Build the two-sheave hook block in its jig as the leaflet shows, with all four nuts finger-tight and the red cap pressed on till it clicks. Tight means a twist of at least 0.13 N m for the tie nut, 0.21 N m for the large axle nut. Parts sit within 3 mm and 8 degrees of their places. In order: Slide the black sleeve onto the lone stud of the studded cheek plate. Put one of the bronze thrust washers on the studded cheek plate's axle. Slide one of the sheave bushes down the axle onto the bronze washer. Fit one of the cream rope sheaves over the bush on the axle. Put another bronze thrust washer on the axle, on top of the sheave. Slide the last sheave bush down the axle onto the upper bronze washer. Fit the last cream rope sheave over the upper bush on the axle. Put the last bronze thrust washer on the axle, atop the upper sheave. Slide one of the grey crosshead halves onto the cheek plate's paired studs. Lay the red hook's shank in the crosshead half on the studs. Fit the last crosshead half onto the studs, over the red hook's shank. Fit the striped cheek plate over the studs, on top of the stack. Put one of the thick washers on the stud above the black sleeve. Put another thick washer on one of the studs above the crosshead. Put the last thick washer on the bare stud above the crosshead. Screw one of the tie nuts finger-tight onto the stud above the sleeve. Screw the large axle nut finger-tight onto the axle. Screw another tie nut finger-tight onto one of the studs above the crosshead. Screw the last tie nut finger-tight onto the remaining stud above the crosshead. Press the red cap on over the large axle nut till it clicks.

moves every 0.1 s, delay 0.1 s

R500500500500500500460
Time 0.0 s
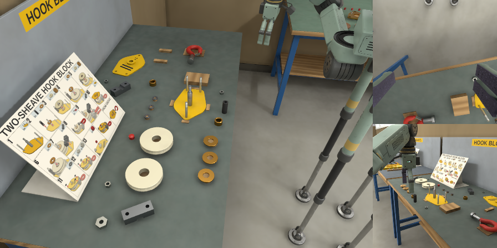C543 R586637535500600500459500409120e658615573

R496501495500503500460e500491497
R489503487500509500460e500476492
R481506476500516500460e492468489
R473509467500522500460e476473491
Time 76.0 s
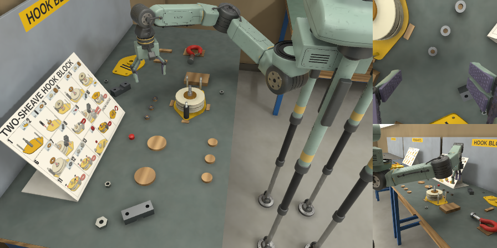C543 R462661502501600499408501462104e542618541

R450509517501481502500
R451509516501482502500
R452509516501482501500
R454511516501483501500
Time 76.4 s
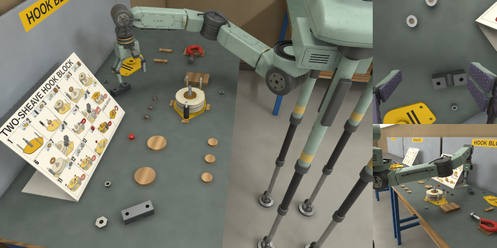C543 R441664509501600499421500439104e528621531

R465520512501487501500
R477527508501491501500
R488529505
R495523502
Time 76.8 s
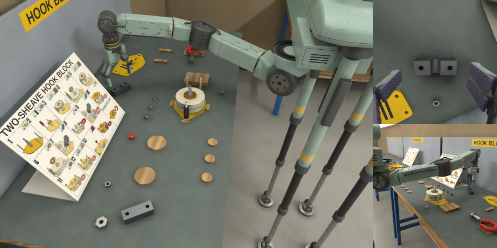C543 R428673513502600499432500426104e517625518

R499514501
hold
R500500500500500501500
hold
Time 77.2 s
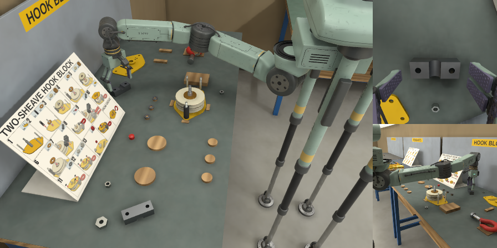C543 R428677513501600500432500426104e517628519

hold
R500509501
R500517501
R500521500
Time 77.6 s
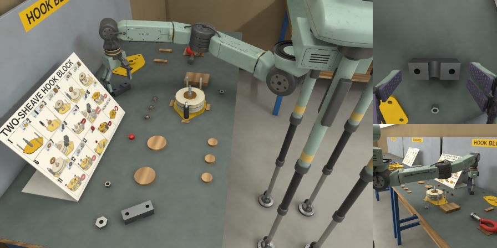C543 R428680513500600500432500426104e517629520

R500517499
R500510500
hold
hold
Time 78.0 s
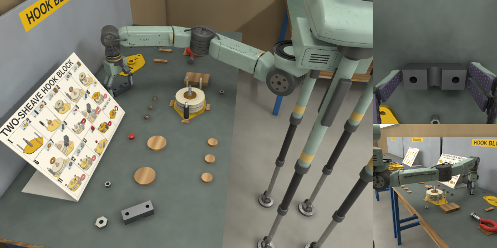C543 R428686513500600500432500426104e517632521

R500500500500500500468
hold
hold
hold
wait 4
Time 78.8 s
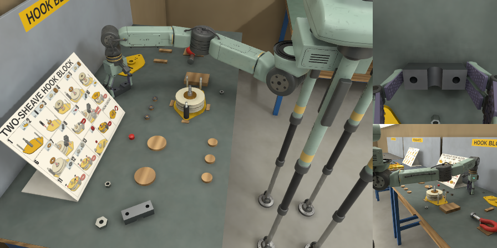C543 R428686513500600500432500426093e517632521

hold
hold
hold
hold
R503489499500501500500
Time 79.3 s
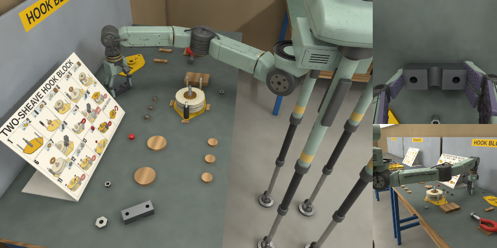C543 R428686513500600500432500426088e517632521

R508479499500503500500
R520473500500507500500
R534474500500512500500
R544478500500515500500
